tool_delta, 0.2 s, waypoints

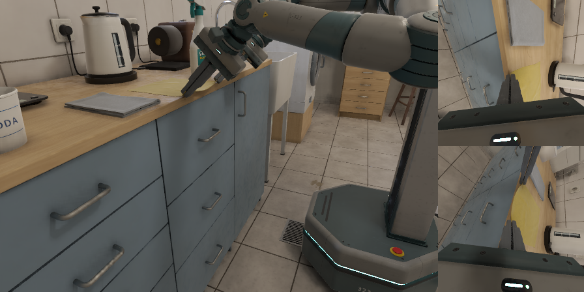R -5 168 915, -71 60 -36, -69 -70 18, 2. L -89 170 749, -64 71 30, -64 -71 30, 2. Camera 1085, -1 41 91, 100 2 0

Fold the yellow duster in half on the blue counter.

R505497490499500500498 L499496487500501501499
